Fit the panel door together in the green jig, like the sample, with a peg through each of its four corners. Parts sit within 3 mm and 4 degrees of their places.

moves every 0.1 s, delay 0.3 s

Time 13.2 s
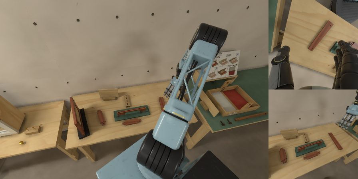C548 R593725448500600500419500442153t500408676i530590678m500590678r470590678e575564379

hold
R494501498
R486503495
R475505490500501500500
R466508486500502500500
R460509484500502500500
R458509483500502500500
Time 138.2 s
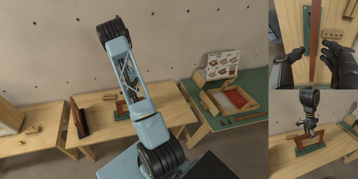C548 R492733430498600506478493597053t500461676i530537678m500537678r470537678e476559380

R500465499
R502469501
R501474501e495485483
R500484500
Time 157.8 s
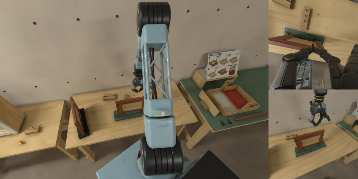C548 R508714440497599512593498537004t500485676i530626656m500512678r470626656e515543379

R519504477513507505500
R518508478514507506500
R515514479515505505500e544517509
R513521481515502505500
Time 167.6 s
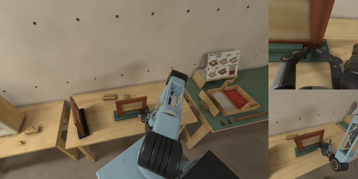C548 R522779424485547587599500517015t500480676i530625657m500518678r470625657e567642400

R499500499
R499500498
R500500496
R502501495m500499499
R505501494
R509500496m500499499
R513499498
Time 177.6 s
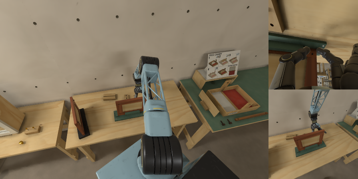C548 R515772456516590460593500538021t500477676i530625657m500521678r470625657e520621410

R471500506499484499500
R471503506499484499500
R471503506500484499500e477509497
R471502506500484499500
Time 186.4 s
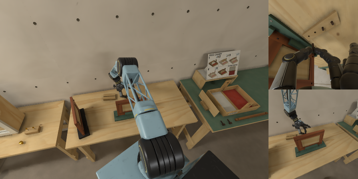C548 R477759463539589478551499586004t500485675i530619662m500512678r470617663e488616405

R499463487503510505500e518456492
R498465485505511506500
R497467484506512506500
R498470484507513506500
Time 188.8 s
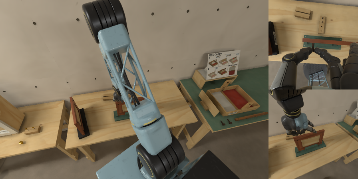C548 R470714413491593537597500523004t500485675i530619662m500512678r470617663e473538359

R499533484515500503500e476557532
R499532485514500502500e482561535
R498532486513500502500e489564536
R498532488512501503500e492566534
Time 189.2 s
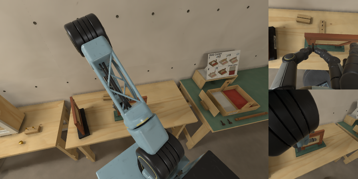C548 R469723405488582556598501520004t500485675i530619662m500512678r470617663e456553362

R499533491512501503500
R498535495511501503500
R497539498510502502500
R497542501510502502500
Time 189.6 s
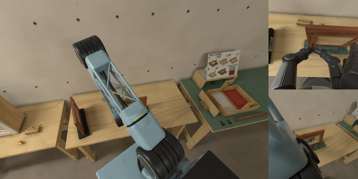C548 R468735399486570570598500520004t500485675i530619662m500512678r470617663e450577375

R497543503510502502500
R497543504510503502500e489567500
R497542506510503502500
R497541508508502502500
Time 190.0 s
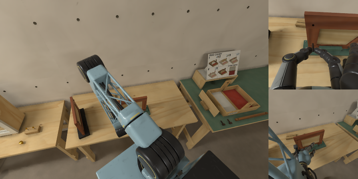C548 R467750399486559580598500518004t500485675i530619662m500512678r470617663e442605380

R498540512
R497534514e503529500
R497525513
R497515510
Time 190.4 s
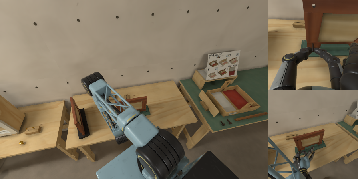C548 R466768402488547587599500514004t500485675i530619662m500512678r470617663e440632380

R499506506
R500502503
hold
hold
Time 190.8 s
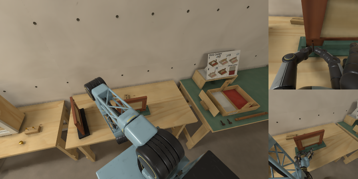C548 R465778407488546588599500514004t500485675i530619662m500512678r470617663e441641380

hold
hold
hold
R500500501
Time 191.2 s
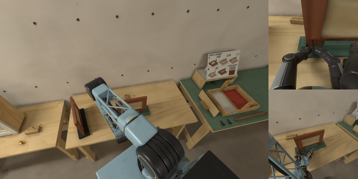C548 R465779408487546588599500514004t500485675i530619662m500512678r470617663e441641380

R499500503
R499500504
R499500505
R500499504
R500499504
R500499503
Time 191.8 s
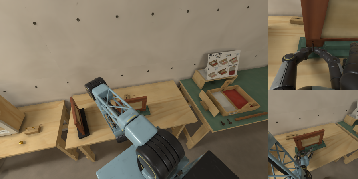C548 R465779409487547588599500514004t500485675i530619662m500512678r470617663e441640380

R499499503
R499500502
R499500502
R500500502
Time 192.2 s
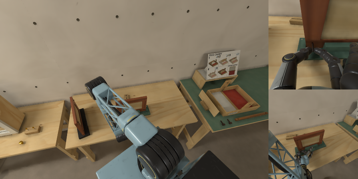C548 R465779410487547588599500514004t500485675i530619662m500512678r470617663e442640381

R500500503
R500500503
R499500503
R499500503
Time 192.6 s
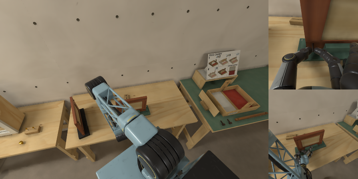C548 R464779411487547588599500514004t500485675i530619662m500512678r470617663e442639381

R500500503
R500500503
R499500503
R499499503
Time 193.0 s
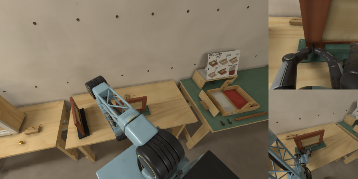C548 R464779412487547588599500514004t500485675i530619662m500512678r470617663e442639381

R499499503
hold
hold
R500500500
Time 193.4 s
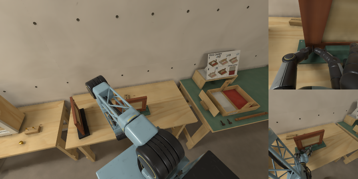C548 R464779414488547588599500514004t500485675i530619662m500512678r470617663e443638381

hold
hold
hold
Rt500502499i500503498m500497499r500503497
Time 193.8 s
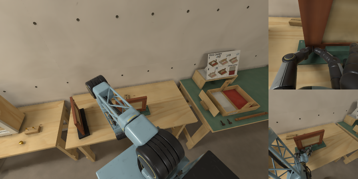C548 R464779414488547588599500514004t500485675i530619662m500512678r470617663e443638382

Rt500501500i500501500m500499500r500501500
Rt500499500i500499500m500501500r500499500
Rr500498501
Rt500498500i500501499m500501500
Ri500505496m500501500
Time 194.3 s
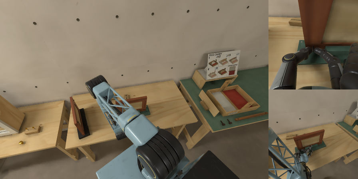C548 R464779414487547588599500514005t500485676i530621661m500513678r470619661e443638382

Rt500496500i500505496m500503500r500501500
Rt500497500i500505496
Ri500505496m500503500r500504498
Rr500505496
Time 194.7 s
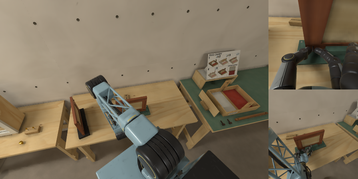C548 R464779414487547588599500514008t500483676i530617664m500514678r470617663e443638382

Ri500504496r500505496
Ri500504497r500504497
Ri500504496
hold
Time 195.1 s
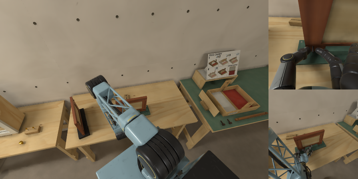C548 R464779414487547588599500514014t500481676i530621660m500517678r470621660e443638382

R500500499i500502498r500502498
R500500497
R501500495
R501500493498500500500
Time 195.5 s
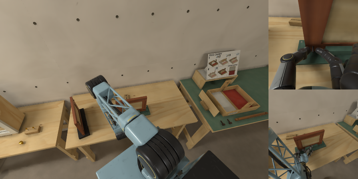C548 R464779414487547588599500514014t500481676i530624657m500517678r470623659e443638382

R500500491496500501500
R497499491494500501500e500489501
R495498492493500502500
R492497495492499502500
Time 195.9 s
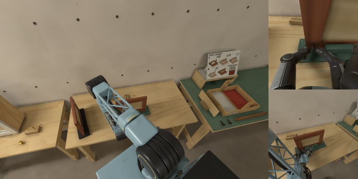C548 R464779412487548587599501514014t500481676i530625657m500517678r470623659e442638381

R492498497493499501500
R493498500495500501500
R496500500
R499500501499500500500
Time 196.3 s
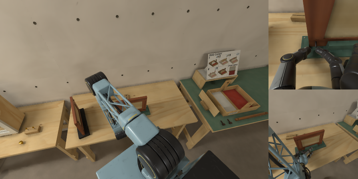C548 R461778409485556582599505514014t500481676i530625657m500517678r470623659e443632383

hold
R500499500
hold
hold
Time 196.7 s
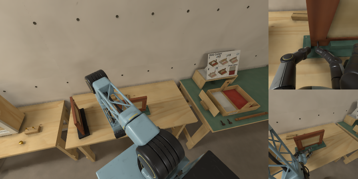C548 R460778409486558580599506514014t500481676i530625657m500517678r470623659e444629383

hold
R500500502
R500500503
R500500504
R500500503
R500500503m500501500
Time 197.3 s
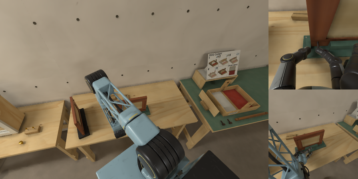C548 R460778409485558580599505514014t500481676i530625657m500517678r470623659e444629383

R499500503
R499500503
R499500504m500503501
hold
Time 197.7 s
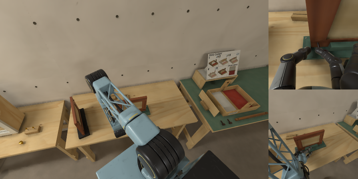C548 R460778410485558580599505514013t500481676i530625657m500516678r470623659e444628384

R500500504
Rm500505502
hold
R500501503m500506502
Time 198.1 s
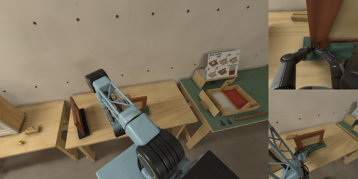C548 R459778411486558580599505514012t500481676i530625657m500515677r470623659e445628384

Rm500507503
R501501503m500508503
hold
R500500500m500509503
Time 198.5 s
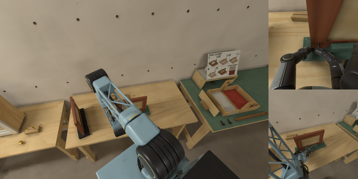C548 R459778412486559580599505514011t500481676i530625657m500515677r470623659e445627384

Rm500510503
Rm500510503
Rm500509503
Rm500509503
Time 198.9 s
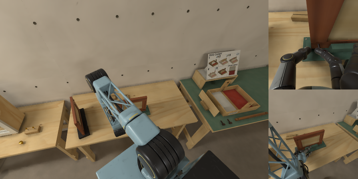C548 R459778412486558580599505514012t500481676i530625657m500515677r470623659e445627384

hold
Rm500510503
R502501499
R503501497
R504501494501500498500
R506501493503499495500
R508501494505498492500
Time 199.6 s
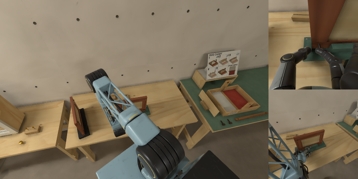C548 R459777411485558580599506514014t500481676i530625657m500517678r470623659e445627384

R511500496506498490500m500504501
R512499498507498489500m500495499
R514499500508498489500m500493498
R513499502508498489500m500493498
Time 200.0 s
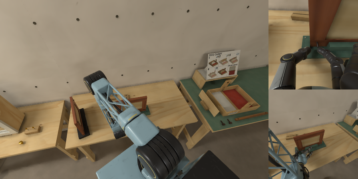C548 R461778409488556582599499516022t500480676i530625657m500525680r470623659e442630381

R511499503507499490500
R508500503505499492500e490510489
R505500503503500495500
R502500501502500498500
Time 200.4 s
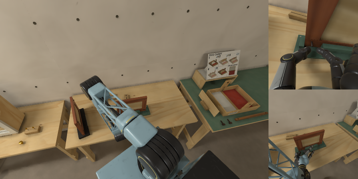C548 R467777409493549587597482518017t500480676i530625657m500520679r470623659e437636377

R501500500
hold
hold
hold
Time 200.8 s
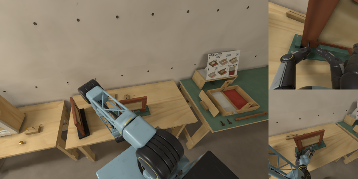C548 R469778410496545589595473518015t500480676i530625657m500518678r470623659e434640373

hold
R501501501
R502502501
R502503502
R501502502
R500501503
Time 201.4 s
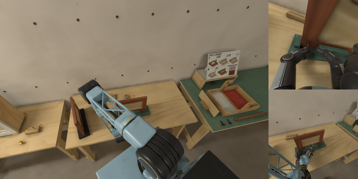C548 R469778410496545589595473518015t500480676i530625657m500518678r470623659e434640374

R500500503
R500500503
R500500503
R499500504
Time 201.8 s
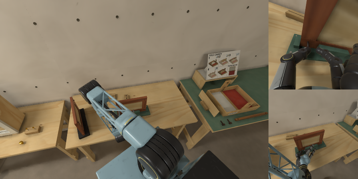C548 R469779411496545589595473518015t500480676i530625657m500518678r470623659e434641374

R499499504
R499499504
R499499504
R500500504
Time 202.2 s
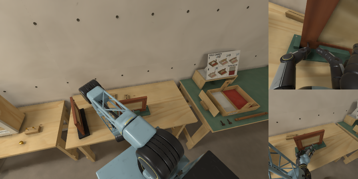C548 R469779412496545589595473518016t500480676i530625657m500518678r470623659e435641374

R500500503
hold
R500501502
Rt500502500
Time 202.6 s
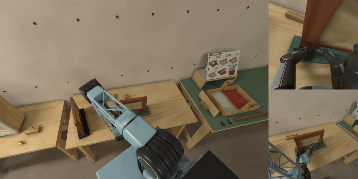C548 R469778413496545589595473518016t500479676i530625657m500518678r470623659e435640374

hold
R500500501
hold
hold
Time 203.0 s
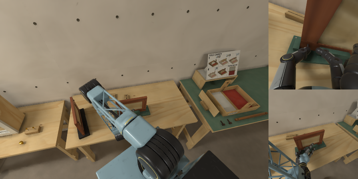C548 R469779414496545589595473518016t500480676i530625657m500518678r470623659e435640375

Rt500501499
hold
hold
hold
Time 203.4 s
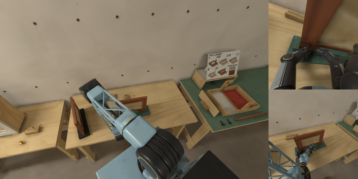C548 R469779414496545589595473518015t500480676i530625657m500518678r470623659e435640375

hold
R501498500
R501498501
hold
R500499501
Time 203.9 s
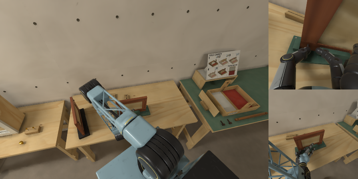C548 R469779414496545589595473518015t500480676i530625657m500518678r470623659e435640375

hold
hold
R500500501
Rt500503499
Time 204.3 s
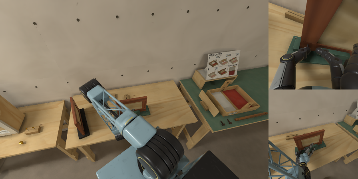C548 R469778414496545589595473518016t500479676i530625657m500518678r470623659e435639375

hold
hold
hold
R501500498
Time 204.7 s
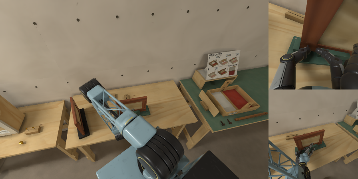C548 R468778415496545589595473518016t500479676i530625657m500518678r470623659e435639375

R502499495
R503498491
R503497488t500503500
R502495486t500500501
R502493486t500499501
R501495491
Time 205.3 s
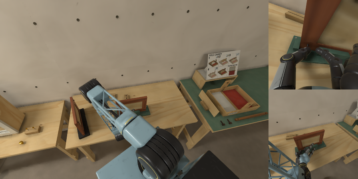C548 R469778413496545589595473518014t500481675i530625657m500518678r470623659e435640375

R501498496t500499500
hold
hold
R500493498498500502500t500497500m500503500
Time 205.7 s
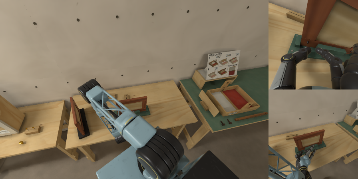C548 R470776408496545589595473518014t500481676i530625657m500518678r470623659e434639374

R501484495495500505500t500496500
R502474492491500509500
R503467490489500511500
R503463489488501512500e519446515
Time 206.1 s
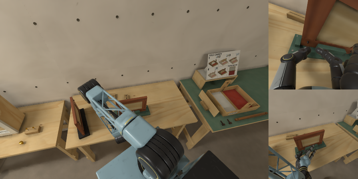C548 R470775407496546589595474518015t500480676i530625657m500518678r470623659e434638374

R502462490488500512500e519444511
R501462494488500508500e511440500
R501462498489500503500
R500463501489500499500
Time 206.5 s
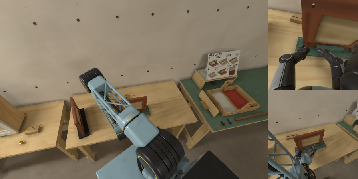C548 R470763403489556582598491520021t500477676i530625657m500521678r470623659e440619380

R502465503489500498500e521432491
R502466505489500498500
R502467507489500498500
R502467509489500497500
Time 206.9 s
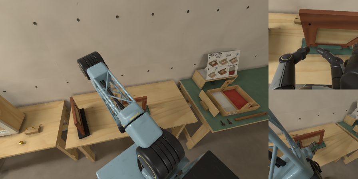C548 R471747401485568572598500520021t500477676i530625657m500521678r470623659e446594380

R502468511487500497500
R500470513486500497500
R500471516485499497500
R500472519483499496500
